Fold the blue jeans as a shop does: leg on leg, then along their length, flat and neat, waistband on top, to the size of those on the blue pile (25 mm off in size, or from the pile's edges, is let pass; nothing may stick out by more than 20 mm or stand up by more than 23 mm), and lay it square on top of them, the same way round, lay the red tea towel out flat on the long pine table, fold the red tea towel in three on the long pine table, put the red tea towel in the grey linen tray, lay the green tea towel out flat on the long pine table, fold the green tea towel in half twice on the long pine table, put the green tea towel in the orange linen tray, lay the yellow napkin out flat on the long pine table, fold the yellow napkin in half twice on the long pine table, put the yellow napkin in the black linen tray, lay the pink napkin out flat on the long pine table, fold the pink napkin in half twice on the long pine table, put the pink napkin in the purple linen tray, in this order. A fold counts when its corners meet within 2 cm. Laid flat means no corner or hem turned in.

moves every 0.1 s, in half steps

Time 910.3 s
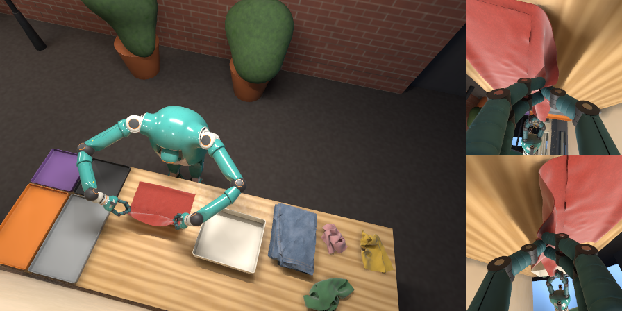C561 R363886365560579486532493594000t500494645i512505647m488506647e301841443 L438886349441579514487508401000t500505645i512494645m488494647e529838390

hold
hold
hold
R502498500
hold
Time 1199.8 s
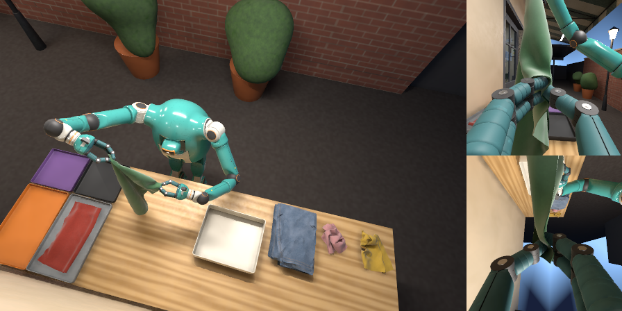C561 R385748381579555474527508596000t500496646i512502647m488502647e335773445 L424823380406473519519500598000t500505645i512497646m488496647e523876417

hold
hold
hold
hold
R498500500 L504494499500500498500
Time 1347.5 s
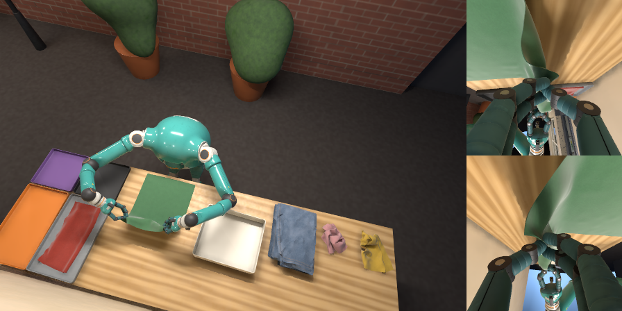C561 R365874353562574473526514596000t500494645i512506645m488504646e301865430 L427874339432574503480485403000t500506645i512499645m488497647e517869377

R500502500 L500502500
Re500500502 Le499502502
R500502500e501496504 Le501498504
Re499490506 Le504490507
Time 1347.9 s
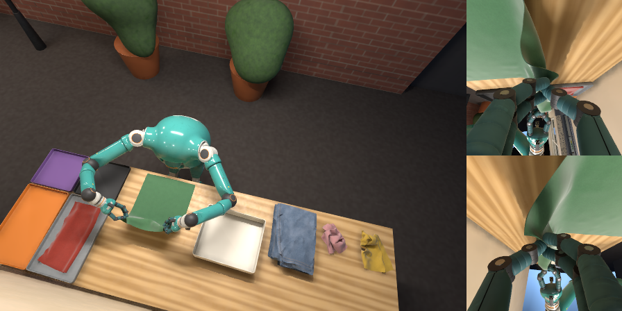C561 R365874353562574473526514596000t500494645i512506645m488504646e301865430 L427874339432573502480485403000t500506645i512499645m488497647e517869378

R500504500e500486508 L500504500e504488509
Re500482510 Le505484511
R500504500e501480512 L500504500e505482513
Re503478514 L500504500e504478516
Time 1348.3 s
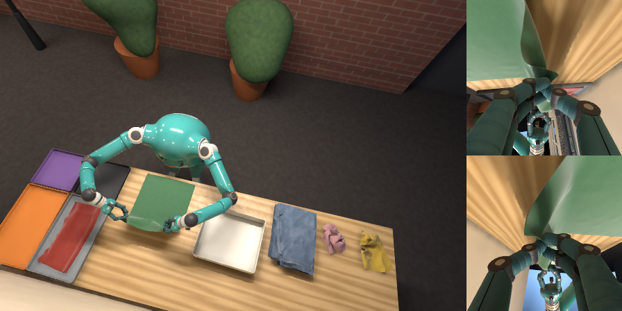C561 R365874353562574473525514596000t500494645i512506645m488504646e301861432 L427874339432574503480485403000t500506645i512499645m488497647e518866380

Re505474513 L500504500e504476516
R500504500e505474513 Le502474516
Re508474515 Le500474518
Re510470514 Le499470521
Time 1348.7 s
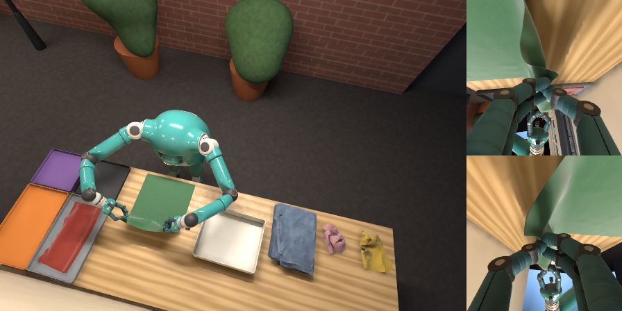C561 R365874353562574473525514596000t500494645i512506645m488504646e303855435 L427874339432573503480485403000t500506645i512499645m488497647e518860383

Re512468516 Le497468521
Re516470515 Le495468522
Re518468514 Le492468525
R500502500e520470514 Le489470523
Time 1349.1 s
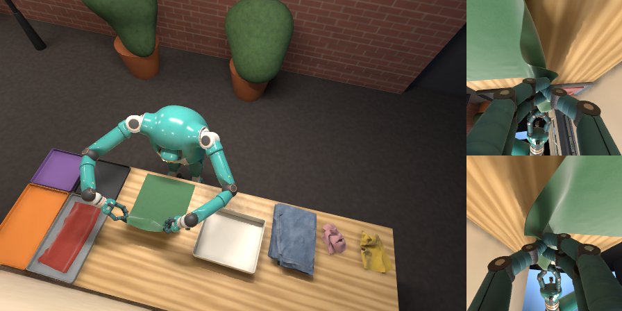C561 R365874353562574473525514596000t500494645i512506645m488504646e306848438 L427874339432573503480485403000t500506645i512499645m488497647e517853388

R500500500e521474511 L500502500e489472521
Re521478509 L500500500e488476519
R500498500e518480508 L500498500e490478517
Re516484506 L500498500e491482514
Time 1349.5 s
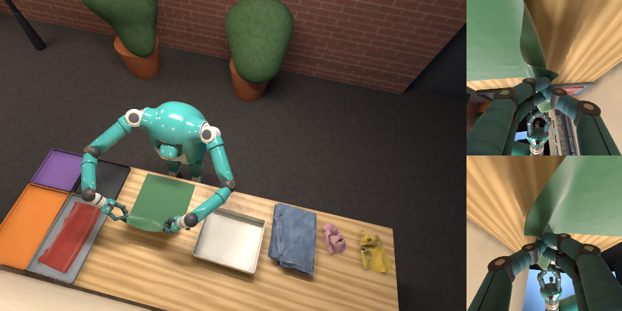C561 R365874353562574473525514596000t500494645i512506645m488504646e310843441 L427874339432573503480485403000t500506645i512499645m488497647e514847392

R500498500 L500498502e493488512
R498496500498500500500 L500496500e498492507
R500496500 Le500496502
hold
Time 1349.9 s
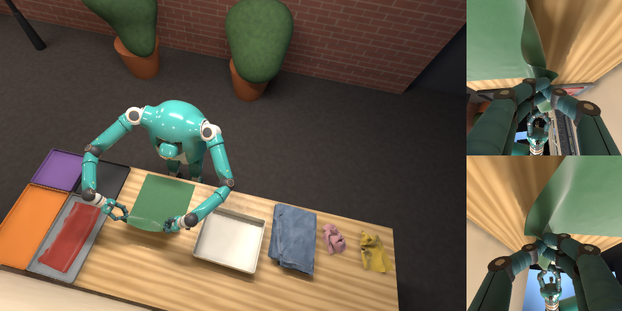C561 R365875353562574473525514596000t500494645i512506645m488504646e312842441 L427875339432574503480486403000t500506645i512499645m488497647e513846394

hold
hold
hold
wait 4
E500498
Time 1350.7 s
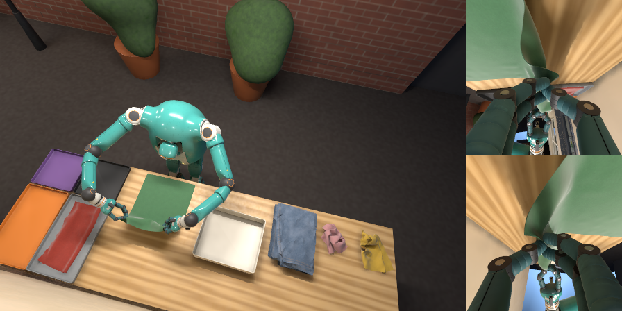C561 R365874353562574472525515596000t500494645i512506645m488504646e312842441 L427874339432574503480485403000t500506645i512499645m488497647e513845394

E500489
E500478
E500475
hold
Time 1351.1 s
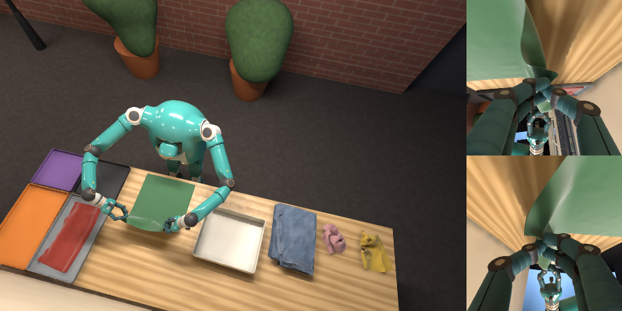C561 R365874353562574472525515596000t500494645i512506645m488504646e312842441 L427874339432574503480485403000t500506645i512499645m488497647e513845394

hold
hold
hold
hold
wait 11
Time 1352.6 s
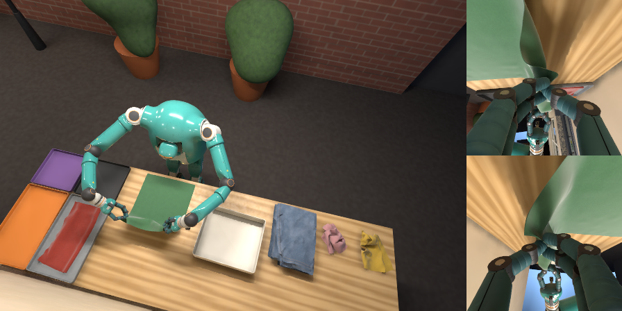C561 R365874353562574472525515596000t500494645i512506645m488504646e312842441 L427874339432574503480485403000t500506645i512499645m488497647e513845394

R499498502498498500500 L502500501496500501500
R497498505494498499500 L505498503493502504500
R497498505488498501500 L509498502489502505500
R496498507486498501500 L511496502487502505500
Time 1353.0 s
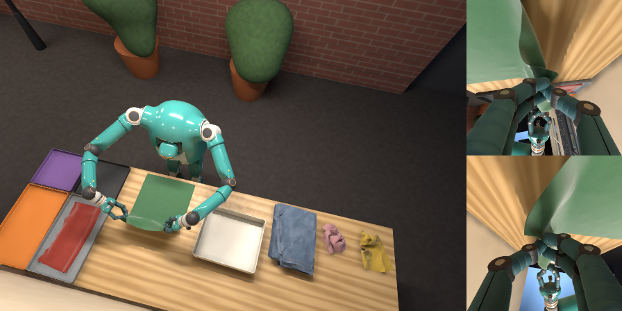C561 R365874354562572469524521595000t500494645i512506645m488504646e310842443 L428874339431572499480479404000t500506645i512499645m488497647e516846395

R494496508484498500500 L511496502485504508500
R494496508484496500500 L509498502485504508500
R493496506484496500500 L509498502485502508500
R491498504484498500500 L510496500485502506500
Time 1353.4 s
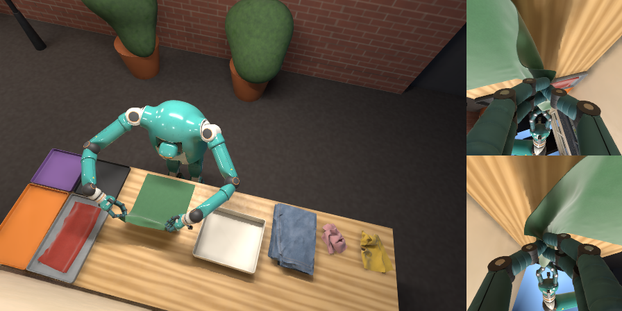C561 R363873355563568461522532592000t500494645i512506645m488504646e307844448 L430873339427568492479467408000t500506645i512499645m488497647e521849398

R493500506488498501500 L508498500489502505500
R497498505492498500500 L504498501493502504500
R498498500
R498500500498500500500
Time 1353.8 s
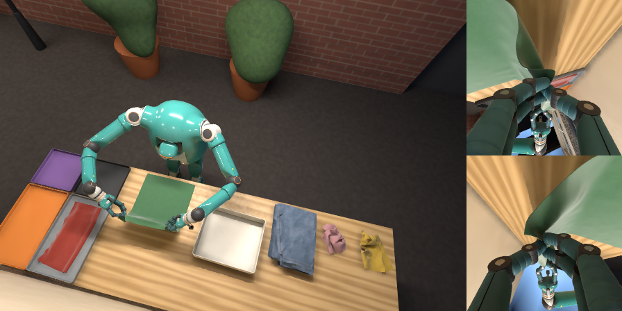C561 R363873356563566458521537590000t500494645i512506645m488504646e306846451 L431873340425566490479462410000t500506645i512499645m488497647e523850400

L502500500
hold
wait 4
L502498500498500500500
R496500501498500500500
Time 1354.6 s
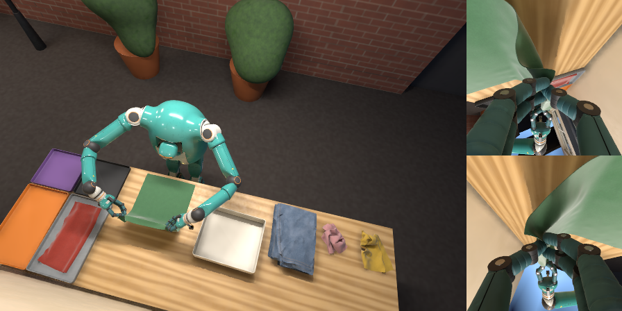C561 R363872356563566458521538590000t500494645i512506645m488504646e305846451 L431873340425566490479462410000t500506645i512499645m488496647e523850400

R494500501496500501500 L504500499496500501500
R490500502496500501500 L506500499494500501500
R490500502496500501500 L510498498
R502500500498500500500 L498500500500500500500
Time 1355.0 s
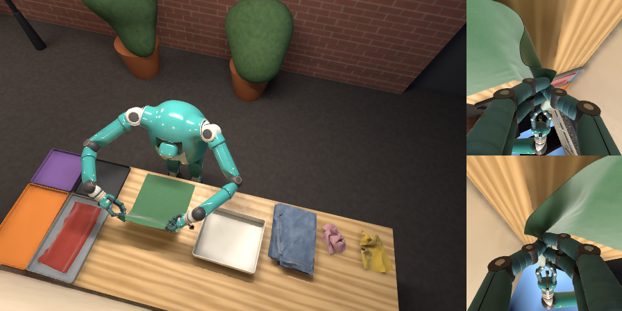C561 R362873356563565456521540589000t500494645i512506645m488504646e305846453 L432872339425565488479459411000t500506645i512499645m488496647e524850401

hold
L500500500
hold
hold
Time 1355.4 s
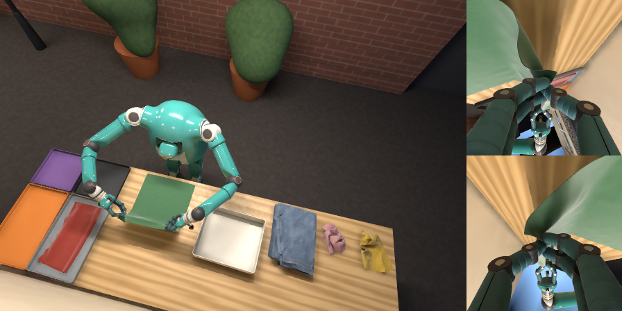C561 R362873356562565456521540589000t500494645i512506645m488504646e305846452 L431873340425565488479460411000t500506645i512499645m488496647e524850400

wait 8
R500500500498500500500 L500500500498500500500
R500502502492500502500 L500502502493500504500
R503504503488500503500 L499506506487500505500
R505506503486500503500 L498508509484500504500
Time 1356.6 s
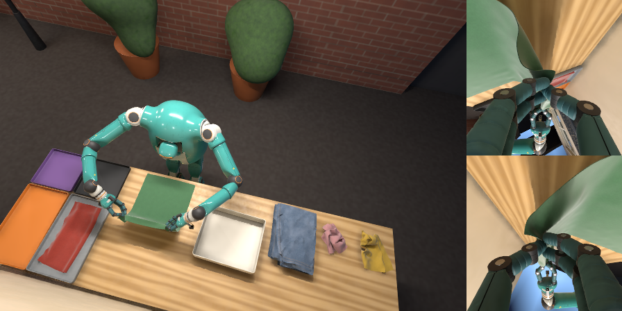C561 R363873356562563453520544587000t500494645i512506645m488504646e304847454 L431873340424563485480455413000t500506645i512499645m488496647e525852402

R505506503486500503500 L498504509486500503500
R503504503490500502500 L499502504492500502500
hold
L500500500
